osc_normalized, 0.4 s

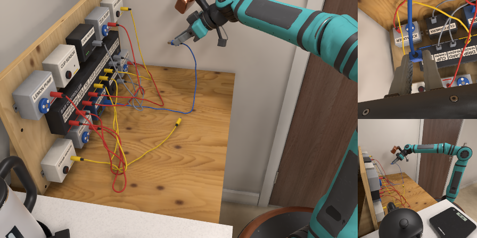R 376 -589 213, 69 -34 -63, 44 90 0, 16. Camera 555 428 738, -13 -75 -65, -98 18 -1

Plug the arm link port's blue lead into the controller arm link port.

[0.244, -0.121, -0.162, 0.000, -0.007, 0.060, 0.99]
